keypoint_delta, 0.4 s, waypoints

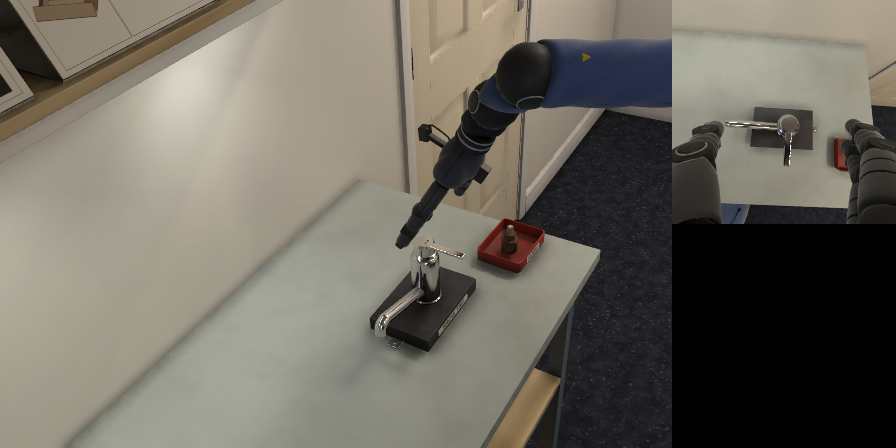R 88 777 1057, -36 90 26, 57 -1 82, 152, tips 0 -92 177, 15 90 178, -15 90 178. Camera 1896, -6 60 80, 99 10 0

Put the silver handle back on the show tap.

R542494457453459527452465528t500500500i500500500m500500500
